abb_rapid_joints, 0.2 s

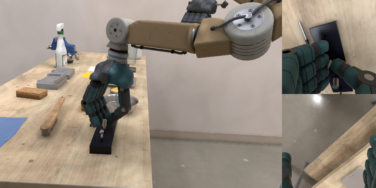R joints 65 -10 56 5 -116 -63, 623 23 276, 0 0 -100, 0 100 0, 156, tips 0 -96 181, 43 93 184, 14 93 184, -14 93 184, -43 93 184. L joints 27 44 55 -147 82 -165, 546 618 62, 9 14 -99, -86 -49 -15, 3, tips 0 17 180, 43 -11 183, 14 -11 183, -14 -11 183, -43 -11 183. Torso joints 718. Camera -35 1062 388, 66 -68 -32, -70 -71 6
T_ROB_R: MoveAbsJ [65.5,-9.6,56.2,5.5,-116.5,-63.1], vmax, fine, tool0;
T_ROB_R: g_MoveTo 156.4;
T_ROB_R: Set_thumb [0.0,-95.8,180.6];
T_ROB_R: Set_index [42.7,92.9,183.7];
T_ROB_R: Set_middle [14.2,92.9,183.7];
T_ROB_R: Set_ring [-14.2,92.9,183.7];
T_ROB_R: Set_little [-42.7,92.9,183.7];
T_ROB_L: MoveAbsJ [27.2,43.5,55.3,-146.6,82.2,-165.0], vmax, fine, tool0;
T_ROB_L: g_MoveTo 2.6;
T_ROB_L: Set_thumb [0.0,17.3,179.7];
T_ROB_L: Set_index [42.7,-11.1,183.1];
T_ROB_L: Set_middle [14.2,-11.2,183.1];
T_ROB_L: Set_ring [-14.2,-11.1,183.1];
T_ROB_L: Set_little [-42.7,-11.1,183.1];
Set_torso [717.6];

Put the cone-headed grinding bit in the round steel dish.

T_ROB_L: MoveAbsJ [27.3,43.7,55.6,-146.5,82.4,-164.9], vmax, fine, tool0;
T_ROB_L: g_MoveTo 0.0;
T_ROB_L: Set_thumb [0.0,5.2,174.7];
T_ROB_L: Set_index [42.7,-6.7,181.7];
T_ROB_L: Set_middle [14.2,-7.7,181.7];
T_ROB_L: Set_ring [-14.2,-6.6,181.7];
T_ROB_L: Set_little [-42.7,-6.6,181.7];
